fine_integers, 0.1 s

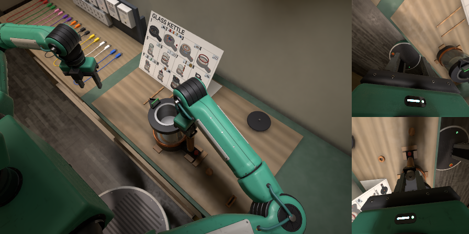R 499 -121 215, 0 -1 -100, -100 -2 0, 27. L 386 271 272, 0 -1 -100, 59 -81 1, 59. Base. Camera 217 -350 916, 35 37 -86, 65 -75 -6
49936,-12054,21470,22352,-21983,112,2666,38566,27057,27245,29782,9702,-26,5925,0,0,0

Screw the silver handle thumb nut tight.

49929,-12071,21495,20798,-23432,95,2282,38570,27051,27245,29786,9703,-26,5925,-1,11,4
